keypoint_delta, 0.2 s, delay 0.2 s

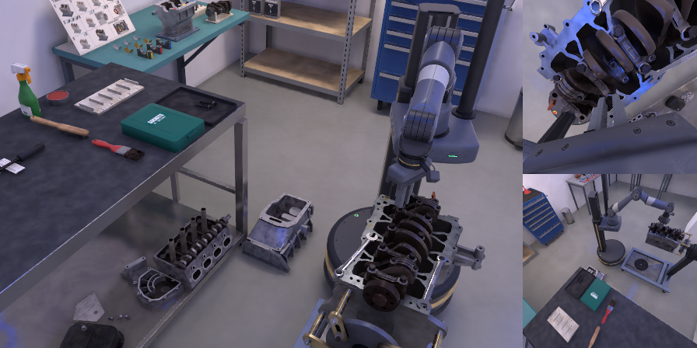R 376 835 1021, 0 100 0, -79 0 -61, 13. Base. Camera 1864, 1 60 80, 100 -2 0

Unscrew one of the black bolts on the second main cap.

R500500500475500499525500499
